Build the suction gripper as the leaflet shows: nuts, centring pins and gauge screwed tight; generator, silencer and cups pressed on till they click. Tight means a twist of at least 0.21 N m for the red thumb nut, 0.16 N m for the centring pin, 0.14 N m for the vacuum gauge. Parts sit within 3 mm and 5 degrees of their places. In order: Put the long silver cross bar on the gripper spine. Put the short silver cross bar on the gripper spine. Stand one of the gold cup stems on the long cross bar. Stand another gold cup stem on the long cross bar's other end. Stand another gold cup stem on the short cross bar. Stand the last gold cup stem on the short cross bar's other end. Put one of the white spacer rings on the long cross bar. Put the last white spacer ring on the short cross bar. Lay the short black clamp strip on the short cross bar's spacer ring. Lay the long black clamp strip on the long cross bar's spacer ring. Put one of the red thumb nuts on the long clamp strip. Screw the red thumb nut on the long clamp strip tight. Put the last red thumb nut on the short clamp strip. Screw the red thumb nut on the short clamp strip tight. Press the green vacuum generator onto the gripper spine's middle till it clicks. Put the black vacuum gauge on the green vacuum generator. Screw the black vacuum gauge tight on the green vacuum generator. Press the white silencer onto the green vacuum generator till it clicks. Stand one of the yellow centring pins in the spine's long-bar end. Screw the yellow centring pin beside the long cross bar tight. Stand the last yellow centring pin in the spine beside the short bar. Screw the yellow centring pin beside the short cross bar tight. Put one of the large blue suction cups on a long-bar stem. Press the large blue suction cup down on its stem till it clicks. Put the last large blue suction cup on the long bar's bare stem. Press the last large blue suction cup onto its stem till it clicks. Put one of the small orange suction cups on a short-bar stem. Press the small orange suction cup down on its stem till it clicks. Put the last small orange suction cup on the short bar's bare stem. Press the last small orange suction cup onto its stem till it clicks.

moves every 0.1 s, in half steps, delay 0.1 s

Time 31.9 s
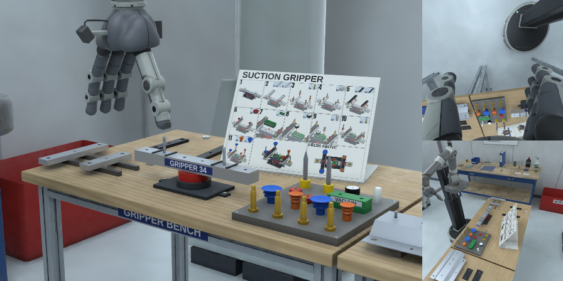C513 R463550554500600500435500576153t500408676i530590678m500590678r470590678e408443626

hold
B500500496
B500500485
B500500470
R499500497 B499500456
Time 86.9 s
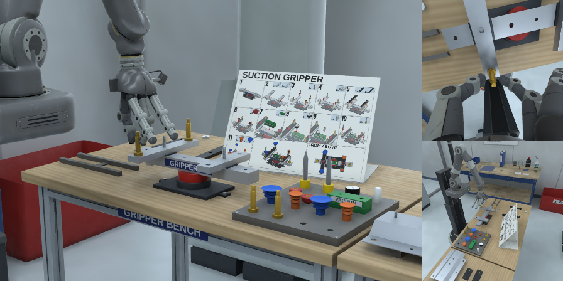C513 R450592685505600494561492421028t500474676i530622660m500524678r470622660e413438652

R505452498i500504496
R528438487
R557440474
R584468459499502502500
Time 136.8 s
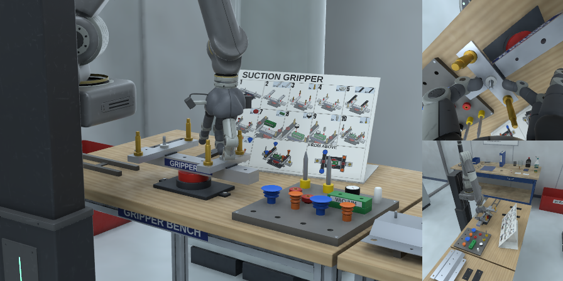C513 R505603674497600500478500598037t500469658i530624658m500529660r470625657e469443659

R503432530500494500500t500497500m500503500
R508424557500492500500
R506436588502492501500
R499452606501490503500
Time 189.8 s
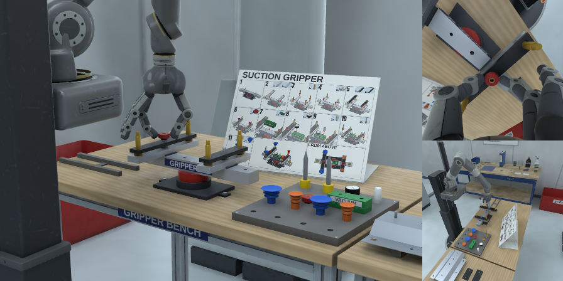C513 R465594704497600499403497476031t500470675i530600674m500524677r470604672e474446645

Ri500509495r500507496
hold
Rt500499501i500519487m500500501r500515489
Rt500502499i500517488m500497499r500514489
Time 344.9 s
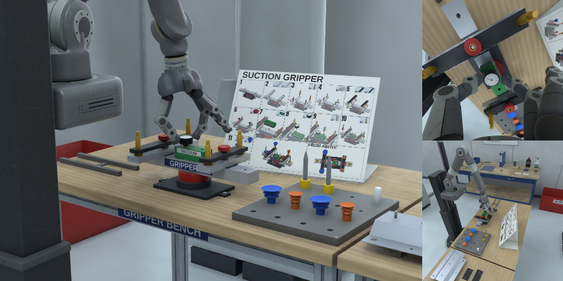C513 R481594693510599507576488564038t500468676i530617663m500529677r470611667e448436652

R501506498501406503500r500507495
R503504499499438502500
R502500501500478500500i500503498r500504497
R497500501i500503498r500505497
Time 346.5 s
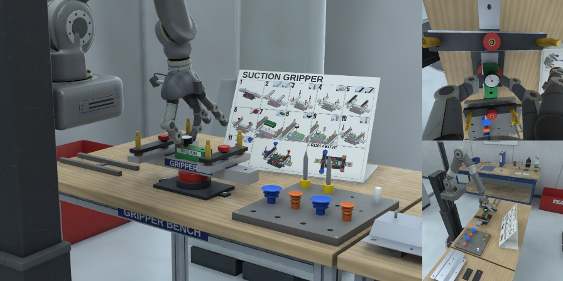C513 R481595692509599507578488562029t500471675i530615665m500523677r470618663e447437654

R499498502500608500500t500519494i500492505m500474490r500492506e442510541
R499498502498610499500t500518494i500495503m500475490r500492505
R499498502498612499500i500496502r500492505
R499500502499612497500t500517495i500494503m500477491r500492505
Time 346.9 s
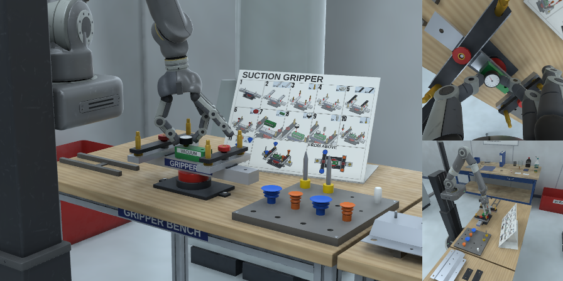C513 R481595692511599498598489484030t500471675i530607670m500524677r470608670e435440663

R502500501499612497500i500494504r500492504
R502498501500612500500t500516495i500493503m500477492e469524532
R502500501500612500500i500495502m500478492r500496502
R502500501500606500500t500515495i500498501m500479492r500495502
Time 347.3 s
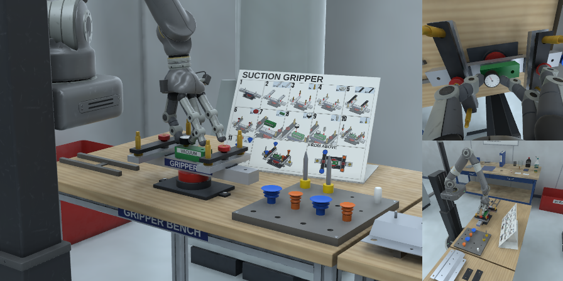C513 R481595692505599490550488414030t500471675i530600674m500524677r470599674e428446671

R500500500499568497500t500514496i500496502m500480493
Rm500481493
R500500500500502500500t500513496i500497501
Ri500498500
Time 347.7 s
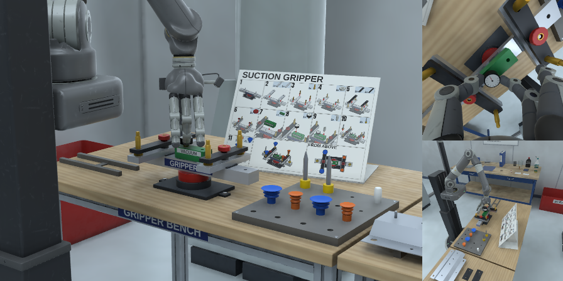C513 R481595692502599488510488401030t500471675i530596676m500524677r470595676e425448674

Rt500510497m500485495
Rt500504499i500501500m500494498
R500498500500492500500t500499500m500501500
R501496498500454500500t500498500i500501500m500502500
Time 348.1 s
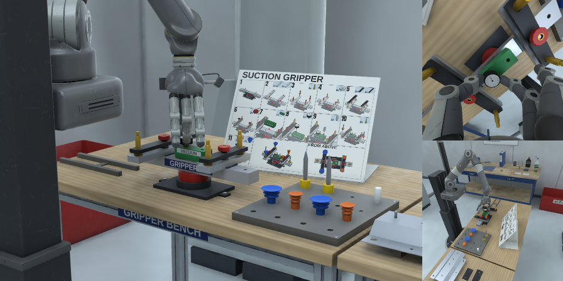C513 R481594693502599488513488402032t500470675i530596676m500526678r470595676e425448673

R501494498500412500500t500497500m500502500
R501494498500392500500
R498494499500388500500
R498496499500388500500
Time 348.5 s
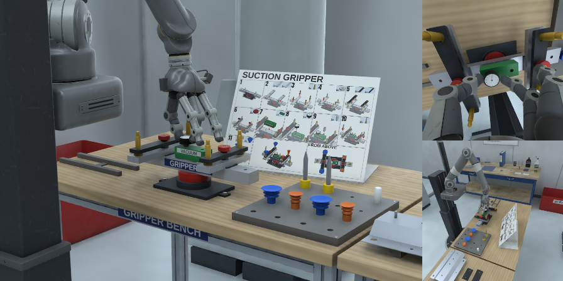C513 R481593692510599492578488438037t500468676i530596676m500527678r470595676e430442666

R500498500500388500500i500507497m500502500r500507497
R501498498500388500500i500517491r500518490
R501500498500390500500i500518489m500502500r500520488
R501502498499394502500i500514490m500502500r500518488
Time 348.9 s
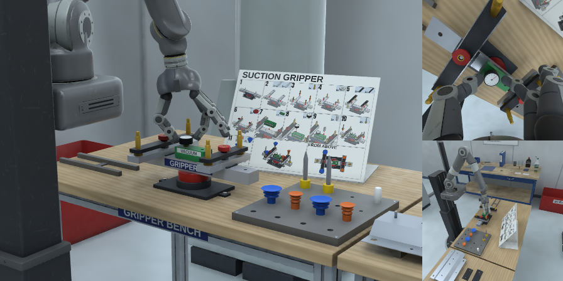C513 R481593693513599502597487521039t500468676i530609669m500529678r470609669e440437657

R500504500499396502500i500510492r500513491
R500504500501400503500i500510492r500509493
R501506498501402503500
R501504498502422501500
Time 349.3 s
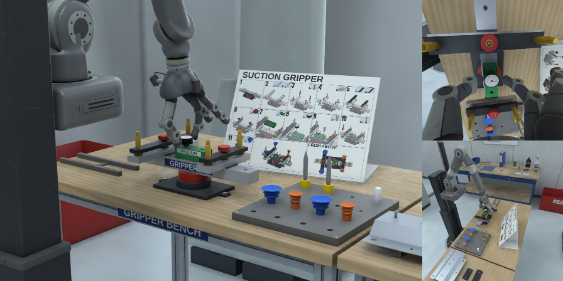C513 R481594693507599510552488584040t500467676i530621660m500531678r470621660e454437649

R501502498502464501500r500504496
Rr500505496
Ri500501499
Ri500502499r500505496
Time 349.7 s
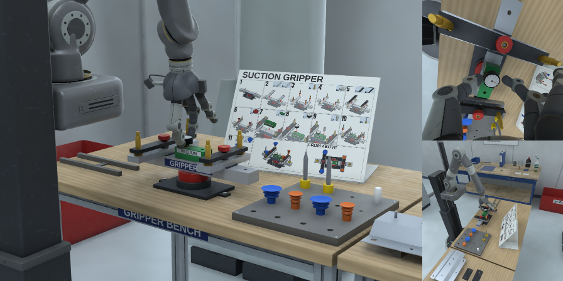C513 R481594693505599512538487592040t500467676i530622659m500531678r470622659e457437646

Rt500504500i500502498m500496500
hold
Rt500504500
R500500500500502500500t500502499i500501500m500497499r500501499
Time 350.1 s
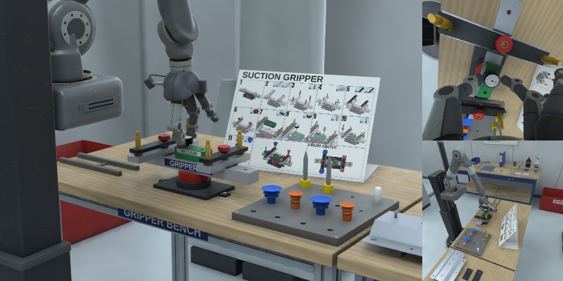C513 R481594692505599512539488591035t500469676i530624657m500527678r470623659e457437646

R501500503500522500500t500511497i500497503m500484495r500499501
R501500503500560500500t500521492i500493506m500470487r500495504
R499500502498586499500t500526490m500464483r500492507
R499500502498596499500t500524491i500492506m500468485r500491507
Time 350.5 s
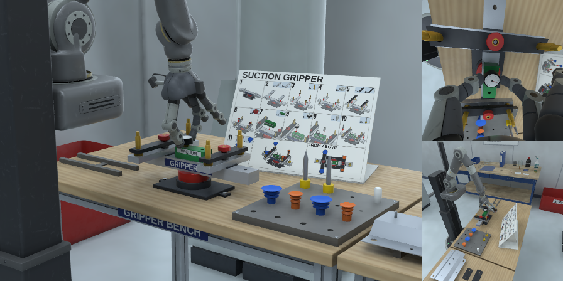C513 R481595692508599508571488569030t500471675i530619661m500524676r470619662e450437652

R499498502500600500500i500492506m500468486r500492506
R499498502501604498500t500523492i500492506m500469487r500492506e445508540
R499498502499606497500t500522492i500492505m500470487r500493505
R501498503499604497500i500492505m500471488
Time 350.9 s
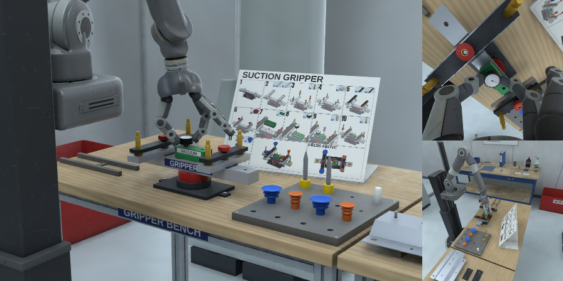C513 R481595692512599499599488497030t500471675i530610668m500524677r470609669e438439661

R501498503500604500500t500521493i500492505r500499501
R502498501500604500500i500492505
R502498501501592498500i500492504m500472489
R501498503499552497500t500521493i500494503
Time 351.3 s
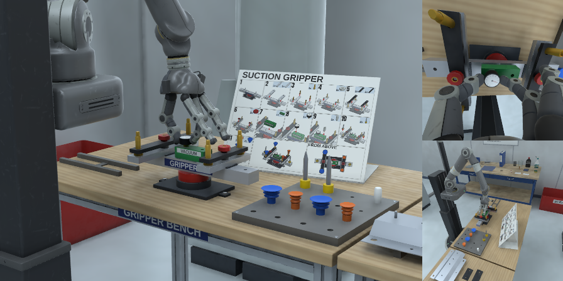C513 R481595692508599492569488429030t500471675i530601674m500524677r470607671e430443668

Rt500520493i500495502m500473489
Rt500519494i500496502m500474490r500501499
Rt500518494m500475490
Rm500474490
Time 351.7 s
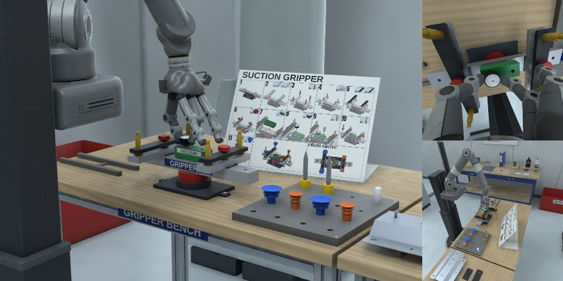C513 R481595692508599490564488424030t500472675i530595676m500525677r470605672e428444669

hold
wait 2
R503500499500540500500
R503500499500572500500
R502498501500550500500
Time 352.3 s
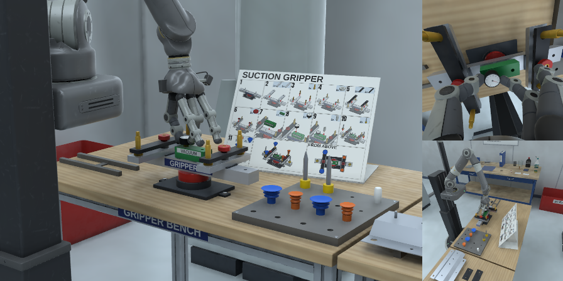C513 R480595692506599489548488413030t500472675i530595676m500524677r470603673e427446672

R503498499500518500500
hold
hold
Rt500509498m500486496r500503499
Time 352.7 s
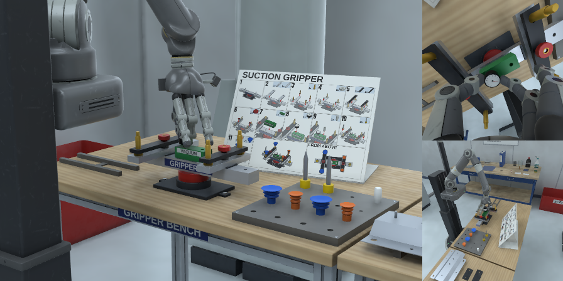C513 R481595693504599489535488407030t500472675i530595676m500525677r470603673e426447672

Rt500499500m500499500r500501500
Rt500498500m500501500
Rt500498500m500503500
Rt500497500m500504500
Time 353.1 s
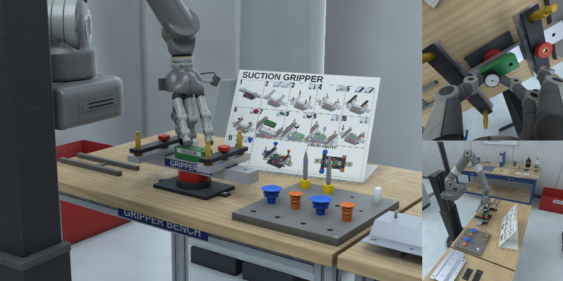C513 R481594692504599488535488407034t500469676i530595676m500526678r470603674e426446672

Rt500496500i500509496m500506500r500506496
Rt500495500i500517491r500508495
Rt500497500i500523486m500504500r500515489
Ri500519487r500511492
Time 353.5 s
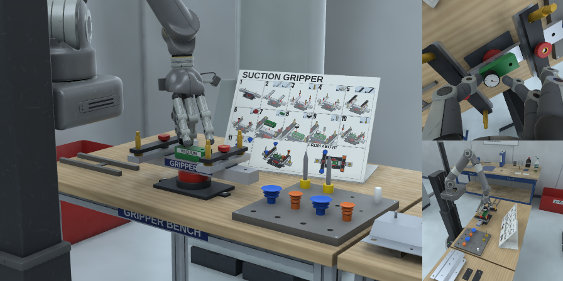C513 R481594692504599488534488407044t500465676i530610669m500532678r470608670e426447672

Rr500514489
Ri500507494r500513490
Ri500505496
Rr500505496
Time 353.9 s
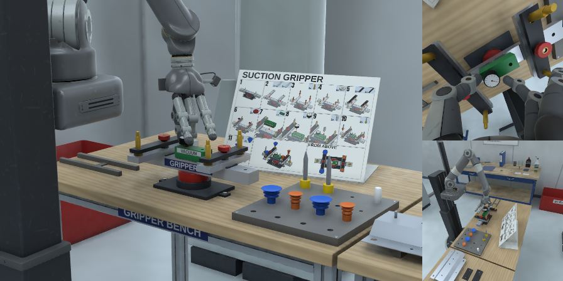C513 R481594692504599488534488407045t500465676i530622660m500533678r470621660e426447672

Rr500503497
hold
R500488500t500505500i500501499m500496500
R503464499500498500500
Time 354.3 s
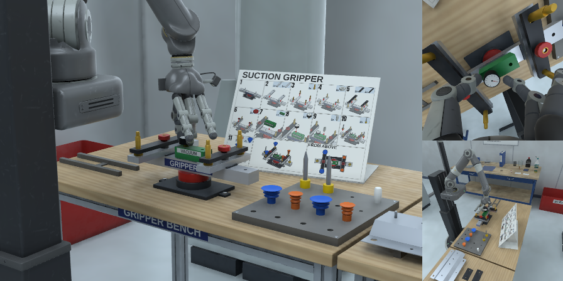C513 R481593692504599488535488407044t500465676i530624657m500532678r470624657e426446672

R520446492502494501500t500505500m500496500
R553442479502490501500t500505500m500496500
R583450467501484503500t500501500m500498500
R604466459500476504500t500507498i500496503m500489497r500496503
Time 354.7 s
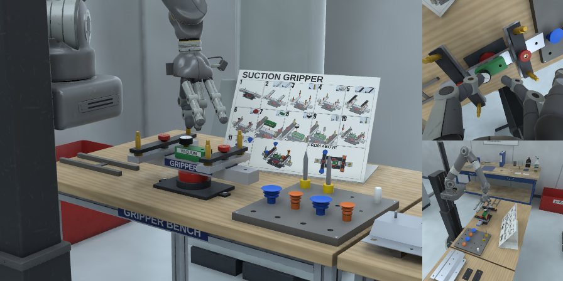C513 R491582688504599490542489410034t500471676i530625657m500528678r470624657e430440664

R612480457501470503500t500502500i500499500m500498500r500501500
R613490455501468503500t500509498i500496503m500488497r500497503
R611494454501470503500t500499501i500503498m500503502r500503498
R613498455502474501500
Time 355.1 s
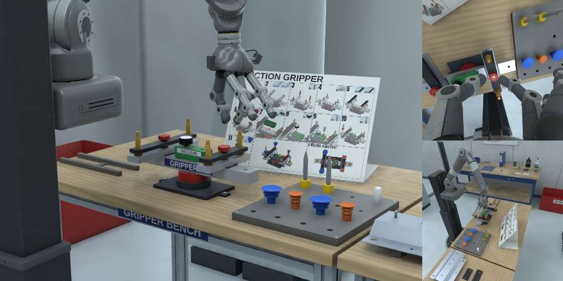C513 R516579678503600492563491423020t500476675i530622659m500519676r470623658e447441660

R613500455502476501500
R612500457502476501500
R612500457502478501500
R613500455502478501500
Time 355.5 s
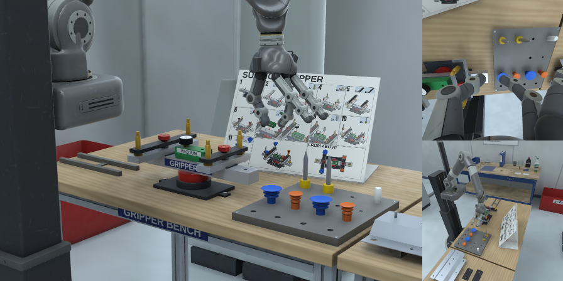C513 R542579668503600493576493435029t500473676i530625657m500525678r470625657e465447657

R611500454503478499500
R613500455503476499500
R613506455504472500500
R610514456504466500500
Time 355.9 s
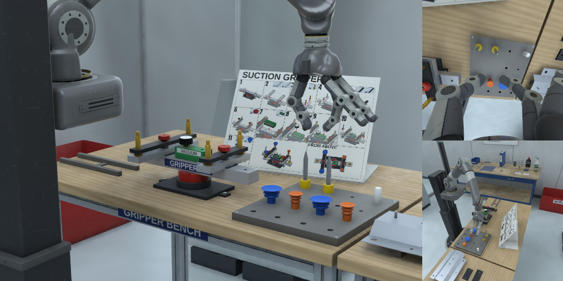C513 R567579658503600496587495452029t500473676i530625657m500525678r470625657e483457650

R608528457503466499500
R601544460503470499500
R587564467503474499500
R570584474503478499500
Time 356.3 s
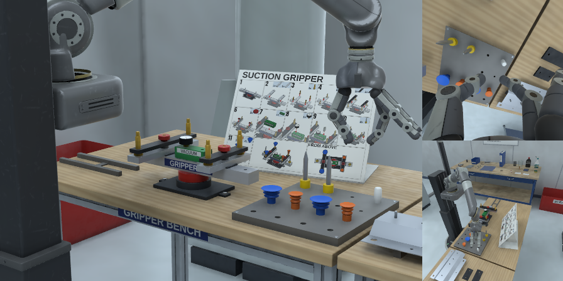C513 R591591648502600498597497476029t500473676i530625657m500525678r470625657e500474641

R546588482503482499500
R524576492502486496500
R509552500502490496500
R500532504502494496500
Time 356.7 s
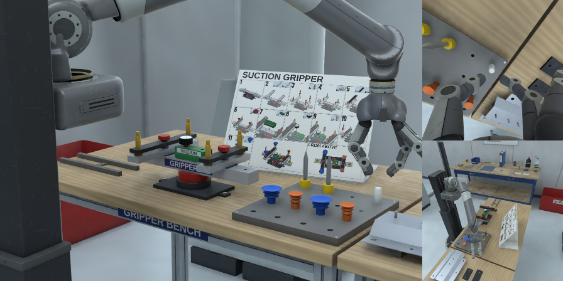C513 R596605646502600499599498485029t500473676i530625657m500525678r470625657e508489638

R498518504
hold
hold
R500498500
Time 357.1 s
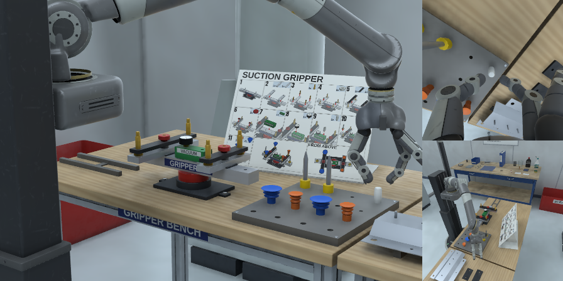C513 R596607646503600500599497486029t500473676i530625657m500525678r470625657e508489638

hold
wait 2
R500520500
R500538500
R499542497
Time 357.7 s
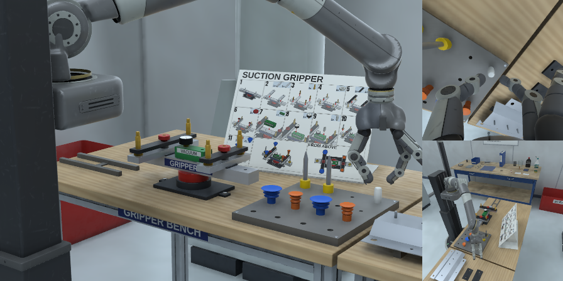C513 R596610646504600500599496486029t500473676i530625657m500525678r470625657e509492638

R501532498
R500518500
hold
hold
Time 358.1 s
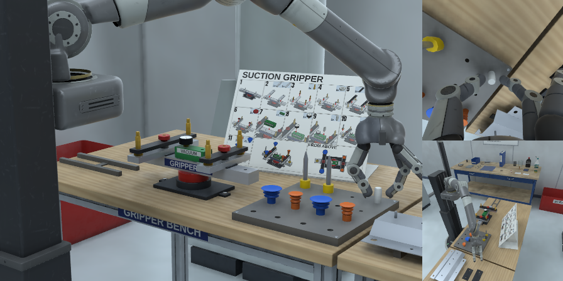C513 R596616646504600500599496486029t500473676i530625657m500525678r470625657e510495638

hold
Rt500505500m500495500
hold
Rt500505500m500495500
Rt500505500m500495500
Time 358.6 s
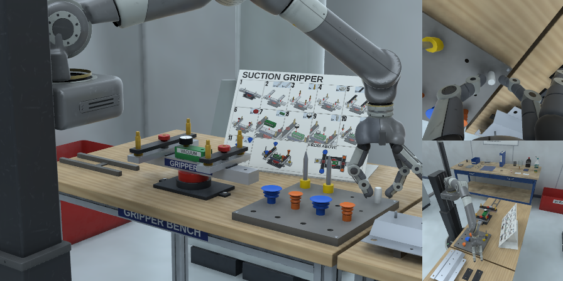C513 R596616646504600500599496486022t500476676i530625657m500521678r470625657e510495638

Rt500505500m500495500
Rt500505500m500495500
Rt500501500m500499500
Rt500511495i500498502m500482492r500498502
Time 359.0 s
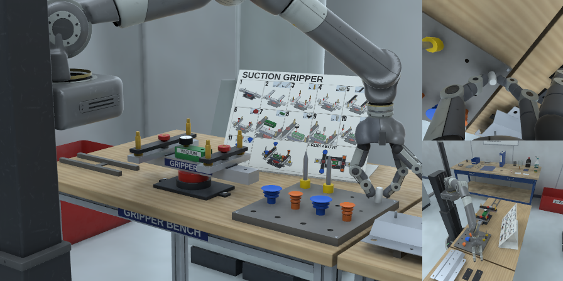C513 R596616646504600500599496486015t500480676i530625657m500518679r470625657e510495638

Rt500522489i500494505m500465481r500494505
Rt500530484i500491508m500455472r500491508
Ri500492507r500492507
Ri500492506r500492506
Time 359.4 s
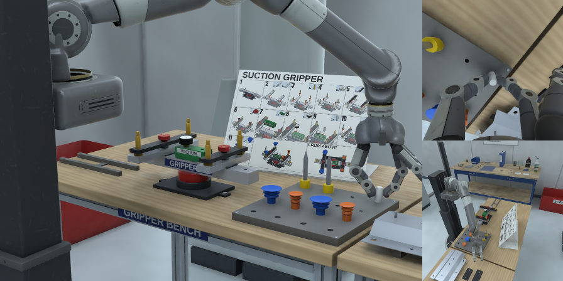C513 R596616646504600500599496486011t500482675i530619662m500516677r470619662e510495638

Ri500492506r500492506
Ri500494504r500493505
hold
R498488499500498500500i500499500
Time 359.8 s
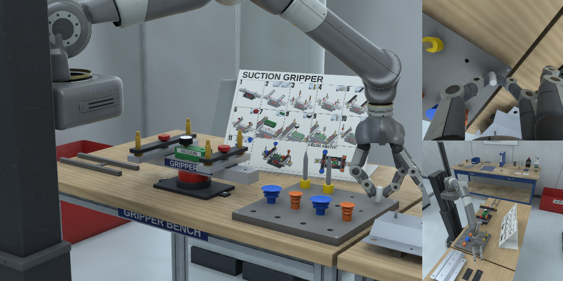C513 R596616646504600500599496486011t500482675i530607671m500516677r470608670e510495638

R498466499
R491438505500494500500
R476414508500486500500
R452410517500484500500
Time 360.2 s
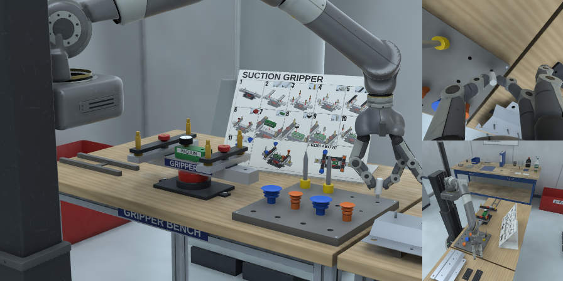C513 R595606647504600500599496490011t500482675i530602674m500516677r470606671e507484638

R427420527500484500500
R407436535499480502500
R397452539499470502500
R390468540499466502500
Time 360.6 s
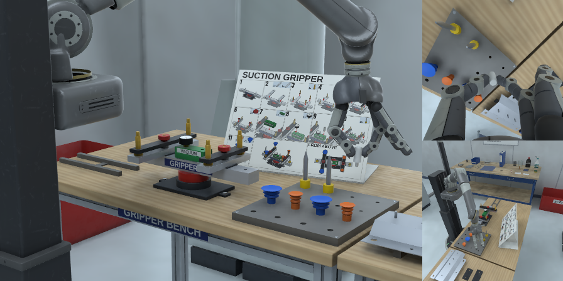C513 R578590653505600501600495505011t500482675i530601674m500516677r470606671e493461640

R388478539499468502500
R389486542499474502500
R389488542499478502500
R386490543500478500500
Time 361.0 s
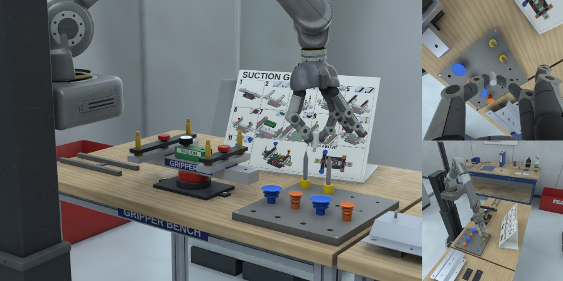C513 R553585662505600502596494528011t500482675i530601674m500516677r470606671e478447641

R387490541500480500500
R388490539499480502500
R389490542499476502500
R389492542500472500500
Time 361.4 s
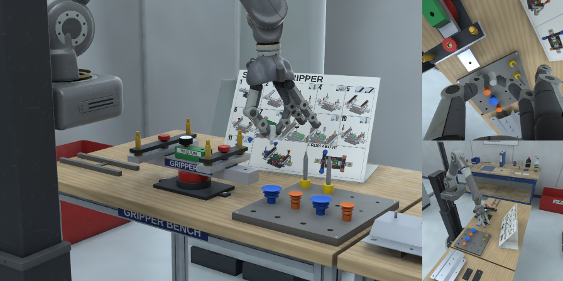C513 R528583671506600503590494544011t500482675i530601674m500516677r470606671e464438641

R388494539500468500500
R390500538500470500500
R398508537500480500500
R414516531500488500500
